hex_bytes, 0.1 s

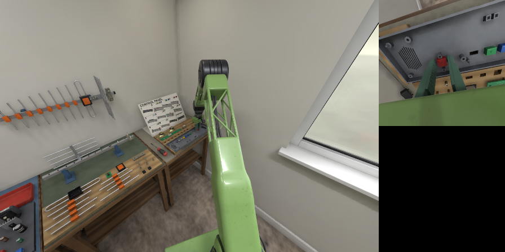R 77 690 960, -1 100 0, -70 0 -72, 26. Base. Camera 701, 0 56 83, 100 0 0

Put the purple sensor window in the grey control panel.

7E58127B28017EB800C02800800800
